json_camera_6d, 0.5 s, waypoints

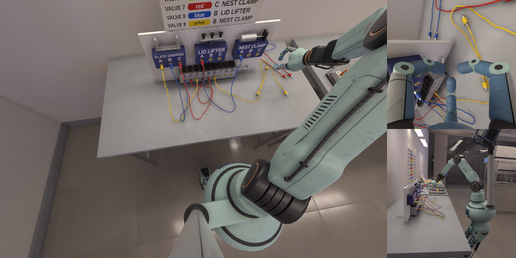R 450 -346 682, -22 -32 92, 1 94 33, 24, tips 0 -19 132, 17 10 133, -18 10 133. Base. Head -9 68. Camera 661, 0 -37 -93
{"arm": {"position": [0.450, -0.346, 0.682], "rotation": [0.975, -0.085, 0.205, 0.012, 0.943, 0.333], "gripper": 0.024, "thumb": [0.000, -0.019, 0.132], "index": [0.017, 0.010, 0.133], "middle": [-0.018, 0.010, 0.133]}, "base": [0.000, 0.000, 0.000], "head": [-0.160, 1.189]}

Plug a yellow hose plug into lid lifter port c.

{"arm": {"position": [0.499, -0.405, 0.806], "rotation": [0.983, -0.170, 0.075, 0.143, 0.950, 0.277], "gripper": 0.023, "thumb": [0.000, -0.020, 0.133], "index": [0.017, 0.010, 0.132], "middle": [-0.018, 0.011, 0.133]}, "base": [0.000, 0.000, 0.000], "head": [-0.159, 1.189]}
